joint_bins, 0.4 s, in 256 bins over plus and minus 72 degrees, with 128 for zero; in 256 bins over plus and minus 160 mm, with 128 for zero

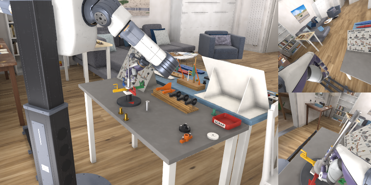R joints 29 41 -50 99 78 -59 -22, 442 -104 140, -28 17 -95, 49 87 1, 10, tips 17 28 107, 18 60 109, 6 45 63, -11 42 56, -22 42 51. L joints 49 102 -26 128 85 -75 57, 419 402 513, 5 -13 -99, -94 -35 0, 0, tips 15 -38 125, 16 -56 126, 6 -44 74, -10 -40 66, -22 -39 59. Torso joints 810. Base. Camera -752 -812 598, 82 44 -36, 47 -88 0

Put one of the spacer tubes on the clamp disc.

128 128 128 128 128 128 128 32 129 123 131 126 139 133 128 128 128 128 128 128 128 128 128 128 128 128 128 128 128 128 1 128 128 128 128 128 128 128 128 128 128 128 128 128 128 128 128 128 128 128
